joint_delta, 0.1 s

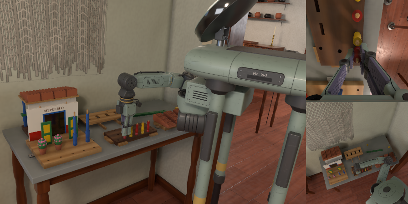R joints 70 98 -76 136 106 -94 -2, 549 0 38, 0 0 -100, -94 34 0, 12. Torso joints 553. Base. Camera -108 941 590, 45 -83 -33, -86 -50 7

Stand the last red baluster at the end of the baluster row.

R500500499500499500500515
